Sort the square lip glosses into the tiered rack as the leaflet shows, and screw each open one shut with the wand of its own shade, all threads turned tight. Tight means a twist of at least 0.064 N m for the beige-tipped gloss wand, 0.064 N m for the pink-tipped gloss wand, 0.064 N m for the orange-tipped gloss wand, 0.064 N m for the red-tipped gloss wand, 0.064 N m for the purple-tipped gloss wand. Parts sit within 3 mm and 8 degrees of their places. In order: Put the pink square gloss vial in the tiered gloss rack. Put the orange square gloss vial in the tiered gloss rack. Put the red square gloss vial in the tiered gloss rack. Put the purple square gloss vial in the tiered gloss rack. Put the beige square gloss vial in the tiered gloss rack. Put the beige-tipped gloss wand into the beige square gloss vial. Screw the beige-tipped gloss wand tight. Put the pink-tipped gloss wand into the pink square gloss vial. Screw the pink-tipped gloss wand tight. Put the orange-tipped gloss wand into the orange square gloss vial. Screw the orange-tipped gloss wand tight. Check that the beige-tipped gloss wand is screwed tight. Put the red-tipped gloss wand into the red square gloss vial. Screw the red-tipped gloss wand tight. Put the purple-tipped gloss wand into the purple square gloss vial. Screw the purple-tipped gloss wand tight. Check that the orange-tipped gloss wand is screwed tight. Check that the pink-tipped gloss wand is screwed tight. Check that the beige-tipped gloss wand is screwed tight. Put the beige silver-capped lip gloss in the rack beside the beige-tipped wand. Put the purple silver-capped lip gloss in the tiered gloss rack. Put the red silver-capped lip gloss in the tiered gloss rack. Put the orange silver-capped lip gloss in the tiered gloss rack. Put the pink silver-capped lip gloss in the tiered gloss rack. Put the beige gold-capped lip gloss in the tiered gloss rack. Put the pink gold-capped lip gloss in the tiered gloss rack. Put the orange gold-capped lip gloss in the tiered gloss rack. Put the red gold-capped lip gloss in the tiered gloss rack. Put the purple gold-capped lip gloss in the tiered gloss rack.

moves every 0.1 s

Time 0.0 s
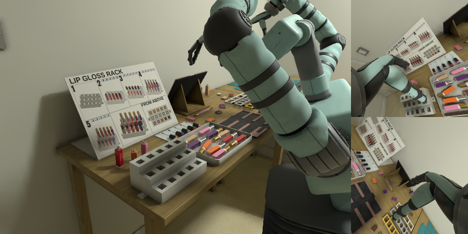C521 R586525541500600500408500540081t513490603i518589604m503589605e662529524 L525536460501600500592500460080t513510603i518411604m503410605e526508380

R501498498 L501499498
L499500498500501500500
L496502497500504500500m500501500
L491507495500508500500t500497501i500502501
L485512493501511500500t500490503i500506502m500504501
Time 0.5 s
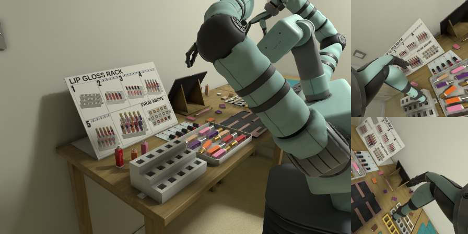C521 R586525541500600500408500540081t513490603i518589604m503589605e662529523 L522539459500600500588500452080t513509604i518412605m503411605e522511378

L482516492500514500500t500499500i500502501m500501500
L481517492500516500500t500490502i500507502m500505500
L481517492500516500500t500500499i500501500m500501500
L481517492500515500500t500496501
L480517492500515500500t500489501i500505501m500503500
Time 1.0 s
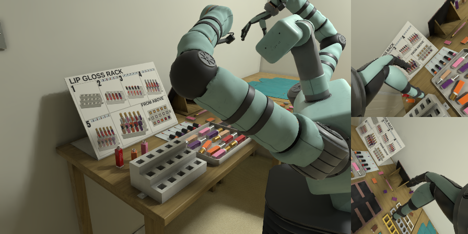C521 R586525541500600500408500540081t513490603i518589604m503589605e662529523 L511549455500600500570500428072t513502605i518419607m503414606e509526370

L480518492500516500500t500500499i500499499
L480517492500516500500t500501499i500497499m500504500
L481517492500516500500i500495498m500504500
L481517492500516500500t500500499i500495498m500504500
R501499499 L481517491500516500500i500496498m500504500
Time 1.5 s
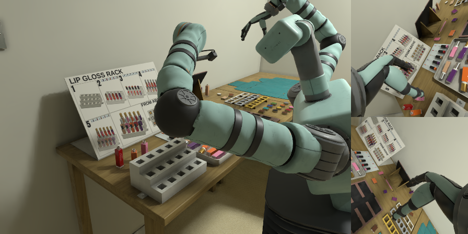C521 R586525541500600500408500540081t513490603i518589604m503589605e662529523 L500559451500600500544500410066t513500605i517421607m504421606e502542362

L481517491500516500500t500497500i500500499m500504500
L481518492500516500500t500491501i500499500
L480518492500516500500t500496500i500493498
L480517492500516500500i500498498m500503500
L481517493500516500500t500500499i500503498m500504499
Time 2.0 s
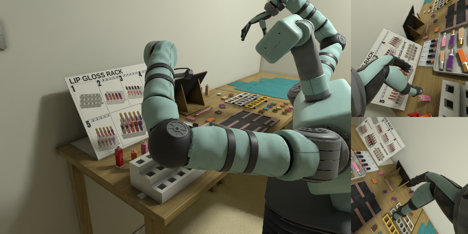C521 R586525541500600500408500540081t513490603i518589604m503589605e662529524 L488570447500600500514500401058t513494604i517421607m504425605e499556358

L481517493500516500500t500499500i500505499m500504500
L481517493500515500500t500497500i500507499m500504500
L481517493500515500500t500492500i500501500
L481517492500516501500t501483498i500506500m500505499
L483516492500515501500t500498500i501503500m500503500
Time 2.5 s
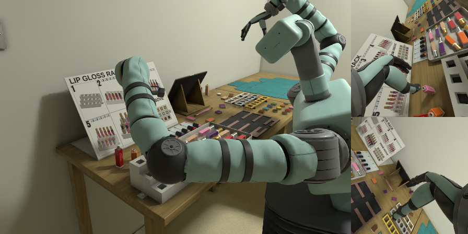C521 R586525541500600500408501540081t513490603i518589604m503589605e662529523 L477580444500600500483500401040t513483604i517429606m504432605e498566360

L487512494500511500500
L491508496500508500500t499502500i500502499m500501500
L495503497500504501500t500503500i500503500m499500500
Li500502500m500499500
hold
hold
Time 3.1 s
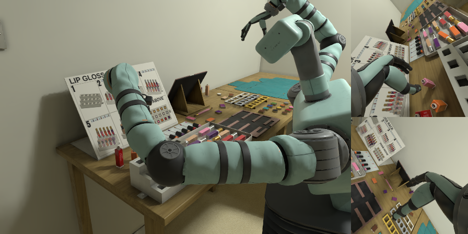C521 R586525541500600500408501540081t513490603i518589604m503589605e663529523 L474584442500600500474500404044t513488604i518432605m504432605e497568362

hold
hold
Lm500501500
L501497498
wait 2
L501498499
hold
L501500499t500499500
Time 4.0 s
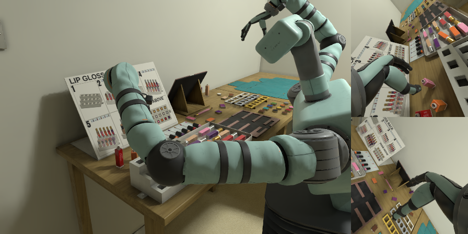C521 R586525541501600500408501540081t513490603i518589604m503589605e662529523 L474583442500600500474500404043t513489604i518432605m504433605e497568362

L502505500t500495500i500503500m500501500
L502512501500501500500t500498500i500502500m500502500
L501521501t500495500i500504500
L501527501t501487498i500509499m500505499
L501527500t500498500i500503500m500504500
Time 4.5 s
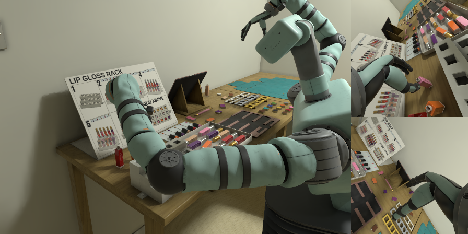C521 R586525541500600500408501540081t513490603i518589604m503589605e662529523 L474593443500600500473500404033t513482604i518438605m504435605e498574361

L501522499t500494499i500505499
L501514499t499504501i500498500
L501508499499500500500
hold
L501500499
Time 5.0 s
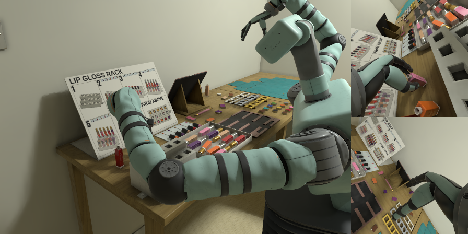C521 R586525541500600500408501540081t513490603i518589604m503589605e663529523 L474601443500600499473499404031t513482604i518438605m504438605e498578360

Lt500501500
hold
Lt500497500i500501500m500502500
L501498499t500495500i500504500m500505500
hold
Lt500496500i500504500m500505500
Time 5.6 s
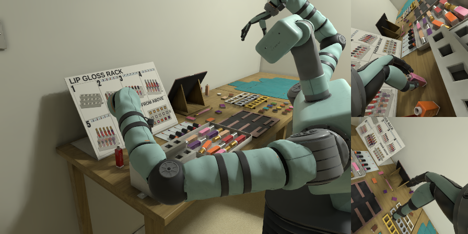C521 R586525541501600500408501540081t513490603i518589604m503589605e662529523 L474601443500600499473499404023t513478604i518442605m504443605e498578360

Lt500496500i500504500m500505500
Lt500496500m500505500
Lt500496500i500504500m500505500
Lt500498500i500504500m500505500
Lt500501500m500499500
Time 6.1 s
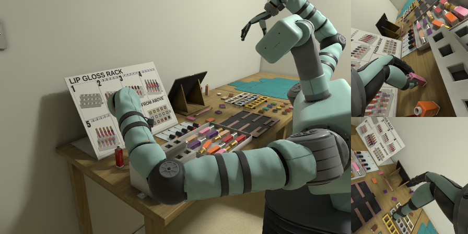C521 R586525541500600500408501540081t513490603i518589604m503589605e662529523 L474601443500600499473499404015t513475605i518447605m504448606e498578360

Lt500498499i500499500m500501499
Lt500491498i500502499m500503499
Lt501485496i499506498m500505498
Lt501483495i499510497m500507498
L501498499m500507497
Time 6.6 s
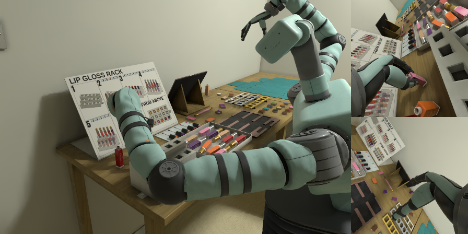C521 R586525541501600500408501540081t513490603i518589604m503589605e662529523 L474601443500600499473499404013t513473604i517447605m503448606e498578360

L501494499
L500488499
L500480499
L501473499
L501469499
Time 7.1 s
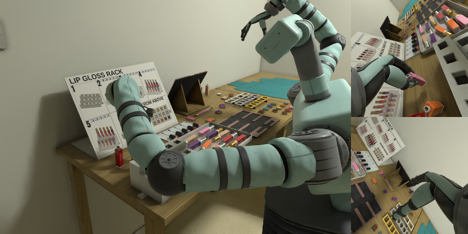C521 R586525541501600500408501540081t513490603i518589604m503589605e663529523 L474591443500600499473499404013t513473604i517447605m503448605e498574361

L501467499
L501467498
L503469496
L508477487501504500500
L514485476501509500500
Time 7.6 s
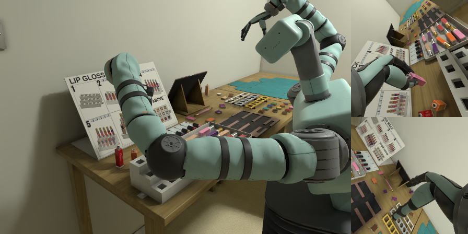C521 R586525541501600500408501540081t513490603i518589604m503589605e662529523 L477577439500600500469500405013t513473604i517447605m503448605e498565361

L519493467500511500500
L523497462500512500500
L524499460500514500500
L523500460499514499500
L523500460499514499500e510504471
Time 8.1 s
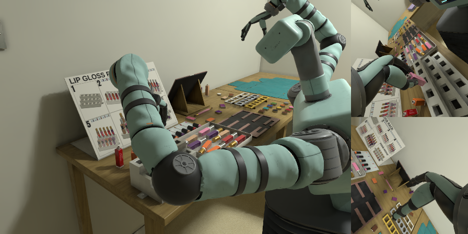C521 R586525541500600500408500540081t513490603i518589604m503589605e662529523 L489576419499600500447499415013t513473604i517447605m503448605e502564344

L519500469500511499500e505516485
L509500485t500485495e500518499
hold
R501499500 L501500499
hold
hold
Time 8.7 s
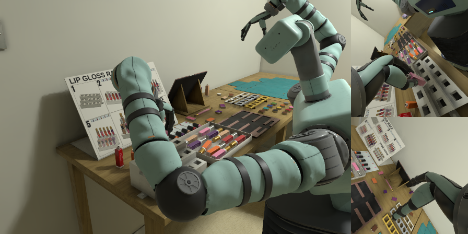C521 R586525541501600500408501540081t513490603i518589604m503589605e662529524 L492576413500600500441500419013t513473604i517447605m503448605e503569339

hold
R501498499
R502495499e501494498 L501500500e500501502
R503491498e504487495 Le502499502
R503488498e505483495 L501499499e504497501
R503486498501500501500e505480495 Le505496501
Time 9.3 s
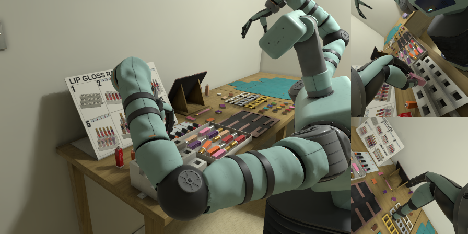C521 R586522541501600500408501540081t513490603i518589604m503589605e664524521 L492576413500600500441500419013t513473604i517447605m503448605e504568339

R502484499e505478496 Le506494501
R501482499e504475497 Le507493501
R501481499e504474498 Le508493502
R501480499e504473499 Le509492502
R501479500e503472500 L501500499e509491502
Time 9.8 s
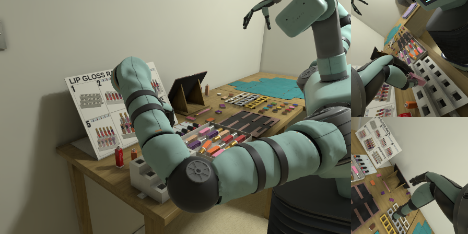C521 R587512541500600501408500540081t513490603i518589604m503589605e668510518 L492576413500600500441500419013t513473604i517447605m503448605e509564339

R500479500e502473500 Lt499485494i500509497e509491503
R500480500e502474501 Le509491503
R500480499e502474501 Le509490504
R500481499e502476501 L501498499e509491504
R500483500e501479501 Le508492504
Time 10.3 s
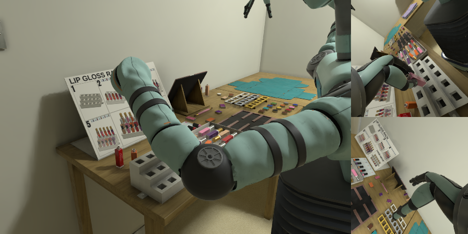C521 R586501541500600500408500540081t513490603i518589604m503589605e670495518 L492577413500600500441500419013t512473604i517448605m503448605e514558340

R500485500e500481501 Le506492504
R500487499500500500500e499484500 L501498500e505493503
R500490500e499488500 Le504494503
R500492500
R500495499e498495501 L500497499t502485495e501497502
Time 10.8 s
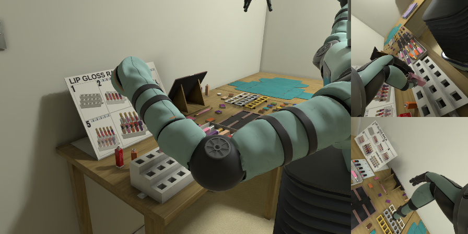C521 R586495541500600500408500540081t513490603i518589604m503589605e670487518 L492577413500600500441500419013t511473604i517448605m503448605e517555340

R500498499
hold
hold
hold
hold
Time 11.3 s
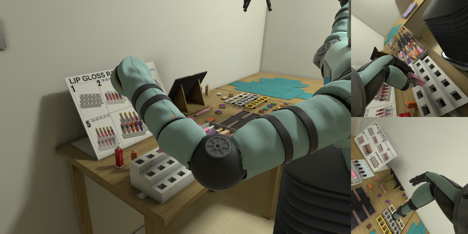C521 R585495541500600500408500540081t513490603i518589604m503589605e670487518 L492576413500600500441500419013t512473604i517448605m503448605e517555340

L503500497500502500500
L504503494500503500500
L506507488499505500500
L509511484499508500500
L510513483499510500500
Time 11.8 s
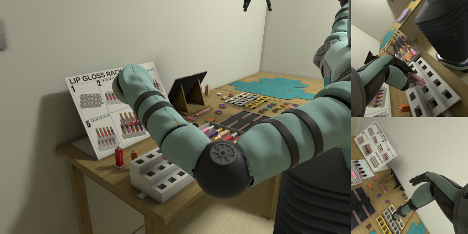C521 R585495541500600500408500540081t513490603i518589604m503589605e670487518 L495581407500600499433499426013t512473604i517448605m503448605e519556337

L510515483499509500500
L508516487499506499500
L505515493
L503511497
L502506498
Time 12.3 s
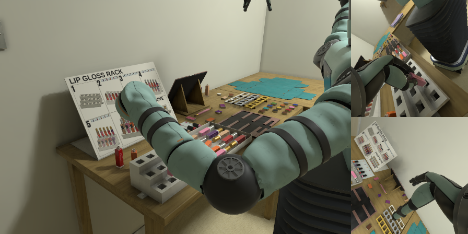C521 R585495541500600500408500540081t513490603i518589604m503589605e670487518 L498590402501600498428499431013t512473604i517448605m503448605e522560334

hold
L501499499
hold
hold
L500500500501498500500
L500502501502497500500
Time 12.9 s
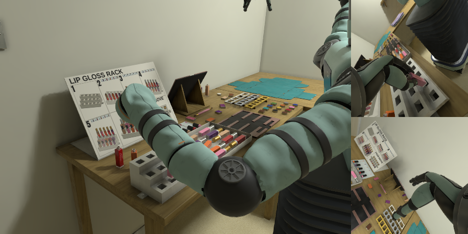C521 R585495541500600500408500540081t513490603i518589604m503589605e670487518 L498591402501600499429500430013t512473604i517448605m503448605e522561333

L500503501
L501503500
L501503500
L501503500
L501504499
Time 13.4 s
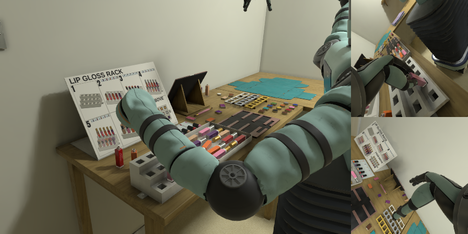C521 R585495541500600500408500540081t513490603i518589604m503589605e670487518 L498593403501600499429500429013t512473604i517448605m503448605e523563333

L501505499
L501507499
L501507499
L501507500
L501506500t502485496m501508497
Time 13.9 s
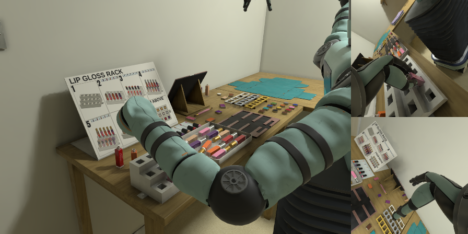C521 R585495541500600500408500540081t513490603i518589604m503589605e670487518 L498598403501600499429500429013t512473604i517448605m503448605e524566334

L500505499e503508503
L500504499
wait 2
Lt501488497i500506498m500505498
Lt500496499i500502499m500502499
Lt500501500i500499500m500499500
Lt500501500i500499500m500499500
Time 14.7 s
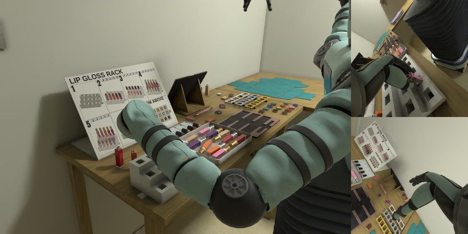C521 R585495541500600500408500540081t513490603i518589604m503589605e670487518 L498600403501600499429500429016t513475605i518447605m504447605e525568335

Lt500502500i500498500m500498500
Lt500502500i500498500m500498500
Lt500506500i500494500m500494500
Lt500505500
Li500497501
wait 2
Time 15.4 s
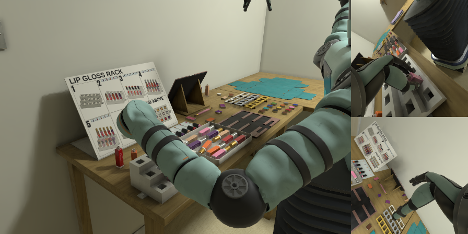C521 R585495541500600500408500540081t513490603i518589604m503589605e670487518 L498600403501600499429500429028t513481605i518440606m504441605e525568335

hold
L501495499
L501490499i500499500m500499500
L501483500
L501478500t500501500
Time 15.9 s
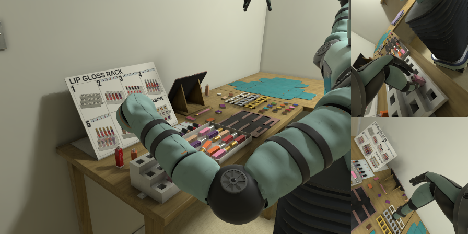C521 R585495541500600500408500540081t513490603i518589604m503589605e670487518 L498594403501600499429500429029t513481605i518440606m504440606e524565334

L498478502501498500500
L495482504501496500500i500499500m500499500
L490487508500492500500
L486493512500487500500t500501500
L483497515500484500500
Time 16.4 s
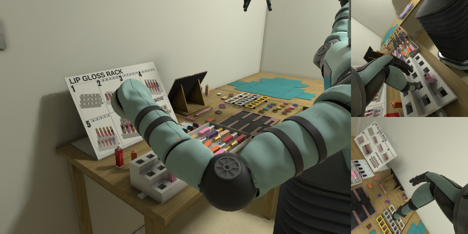C521 R585495541500600500408500540081t513490603i518589604m503589605e670487518 L492588408501600500442500419031t513482605i518439606m504439606e521561336

L482499516500483501500i500499500m500499500
L482499516500484501500
L482499516501484501500t500501500
L482499517501484501500
L482498517500484501500t500501500i500499500m500499500
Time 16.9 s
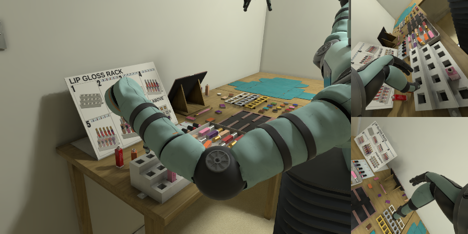C521 R585495541500600500408500540081t513490603i518589604m503589605e670487518 L481588417501600500469500405032t513483605i518438606m504438606e519562343

L482499516500483501500
L482499516501483501500t500501500
L483499516500484501500
L483499516500484501500t500501500m500499500
L484502514500485501500
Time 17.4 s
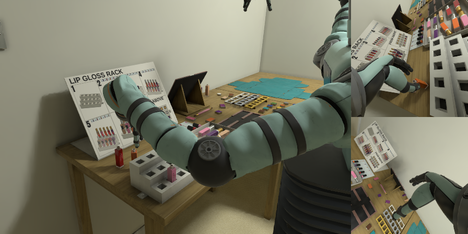C521 R585495541500600500408500540081t513490603i518589604m503589605e670487518 L471588427501600500500500400034t512484605i518437606m504437606e517561351

L487506511500487501500m499500500
L492512507501492501500
L497517503t500499500i500501500m500501500
L500519500
L500519499m500501500
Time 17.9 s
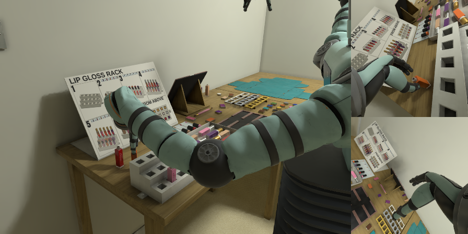C521 R585495541500600500408500540081t513490603i518589604m503589605e670487518 L468597430500600501509500400033t512484605i518438606m504437606e518564355

L501514499e504510505
L501507499
L501502499
L501500499
hold
hold
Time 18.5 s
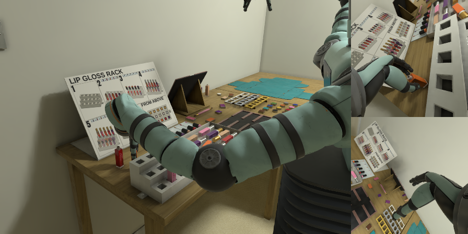C521 R585495541500600500408500540081t513490603i518589604m503589605e670487518 L468601430500600501509501400033t513483605i518438606m503438606e519567356

L501499497499500500500
L501500496t500496500i500505500m500504500
Lt500494500i500507500m500506500
Li500507500m500506500
Lt500495500i500507500m500506500
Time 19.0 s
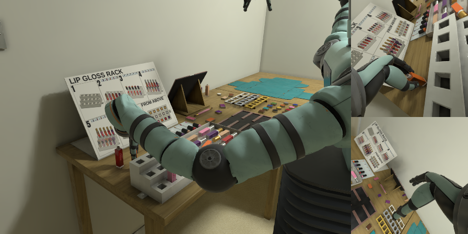C521 R585495541500600500408500540081t513490603i518589604m503589605e670487518 L468601429500600500509500400021t513478605i518445606m503444606e519567355

Lt500495500i500507500m500506500
Lt500495500i500507500m500506500
Lt500499499i500503499m500506499
L501499499t500495498i500505498m500502499
Lt501488496i499508497m500502498
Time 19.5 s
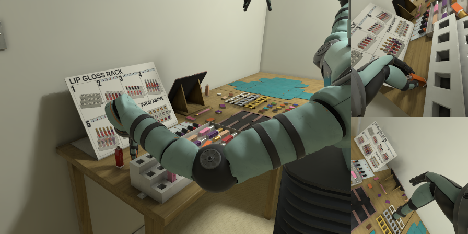C521 R585495541500600500408500540081t513490603i518589604m503589605e670487518 L468601429500600500509500400015t512477605i518450606m503449606e519567355

Lt502481494i499511496m501503498
Lt502481494i499512496m501505498
Lt502482495
Lt502483495
hold
hold
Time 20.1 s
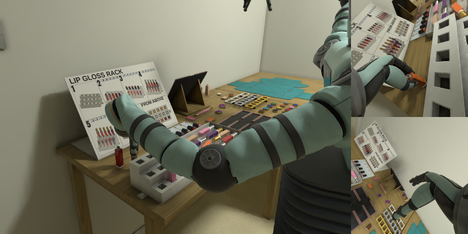C521 R585495541500600500408500540081t513490603i518589604m503589605e670487518 L468601429500600500509500400013t513475604i518450606m504449605e519567355

L501494499
L501489499
L501481499
L501473499
L500469499
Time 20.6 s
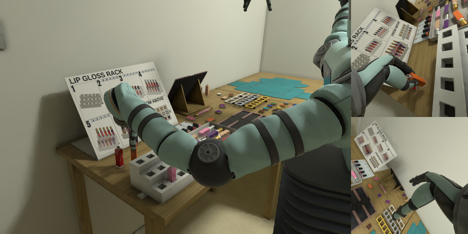C521 R585495541500600500408500540081t513490603i518589604m503589605e670487518 L468592429500600500509500400013t513475604i518450606m504449605e518564354

L501468499
L501468499
L503470498
L508476495500504500500
L513483493501509500500
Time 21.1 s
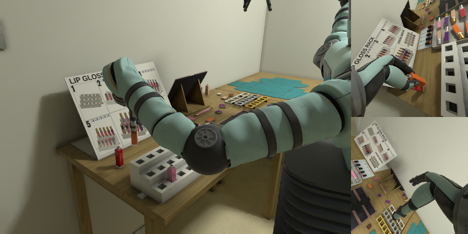C521 R585495541500600500408500540081t513490603i518589604m503589605e670487518 L470577428500600500505500400013t513475604i518450606m504449605e515556353

L519491489501512500500
L523497487501515499500
L524499486501516499500
L525500486500516499500
L526499486500516499500
